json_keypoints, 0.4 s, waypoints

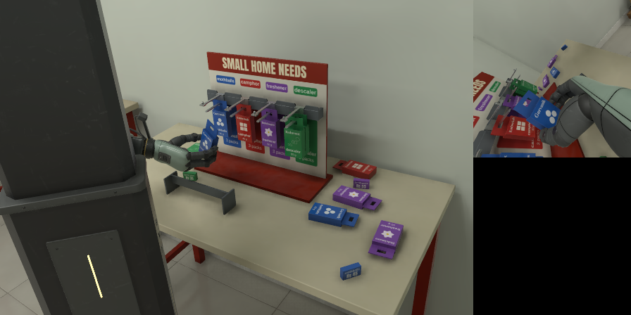R 379 -283 916, 46 -88 -10, -85 -40 -36, 52, tips 19 19 149, 31 90 150, 9 90 150, -14 51 68. Base. Camera -857 -204 1522, 87 -12 -47, -18 -98 -9
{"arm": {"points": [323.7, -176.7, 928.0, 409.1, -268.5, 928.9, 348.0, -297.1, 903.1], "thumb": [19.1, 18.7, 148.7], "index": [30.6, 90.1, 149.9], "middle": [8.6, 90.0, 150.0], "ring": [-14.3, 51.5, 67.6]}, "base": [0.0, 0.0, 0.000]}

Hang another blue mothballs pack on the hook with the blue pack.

{"arm": {"points": [348.4, -178.4, 927.2, 451.2, -246.7, 928.2, 409.3, -285.7, 925.0], "thumb": [20.6, 34.6, 146.5], "index": [29.9, 82.9, 148.9], "middle": [8.3, 80.6, 147.9], "ring": [-14.3, 51.5, 67.5]}}
